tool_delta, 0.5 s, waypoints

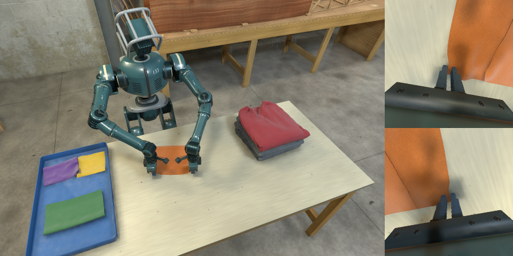R -220 1124 779, 0 100 2, 4 2 -100, 11. L 4 1124 791, 0 100 3, -4 -3 100, 10. Base. Camera 1938, 0 70 71, 100 0 0

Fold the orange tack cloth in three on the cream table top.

R499494504500500500494 L499505505500500500495 B500500500
